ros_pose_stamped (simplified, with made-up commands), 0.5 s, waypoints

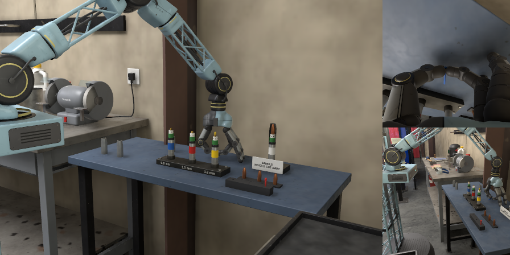R 798 -131 21, -5 -3 -100, 56 -83 0, 0, tips 0 -14 157, 30 97 176, 0 9 159, -30 96 176. Camera -339 -1160 449, 68 70 -20, 72 -69 0
pose: {position: {x: 0.7975, y: -0.1306, z: 0.0206}, orientation: {x: 0.955, y: 0.295, z: -0.029, w: 0.008}}
gripper: {position: 0.0000}
thumb: {thumb_x: 0.0000, thumb_y: -0.0135, thumb_z: 0.1574}
index: {index_x: 0.0303, index_y: 0.0966, index_z: 0.1755}
middle: {middle_x: 0.0000, middle_y: 0.0089, middle_z: 0.1592}
ring: {ring_x: -0.0303, ring_y: 0.0956, ring_z: 0.1762}

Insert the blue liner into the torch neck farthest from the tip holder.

pose: {position: {x: 0.7975, y: -0.1307, z: 0.0456}, orientation: {x: 0.955, y: 0.296, z: -0.025, w: 0.013}}
thumb: {thumb_x: 0.0000, thumb_y: -0.0098, thumb_z: 0.1553}
index: {index_x: 0.0303, index_y: 0.0954, index_z: 0.1760}
middle: {middle_x: 0.0000, middle_y: 0.0029, middle_z: 0.1560}
ring: {ring_x: -0.0303, ring_y: 0.0948, ring_z: 0.1768}
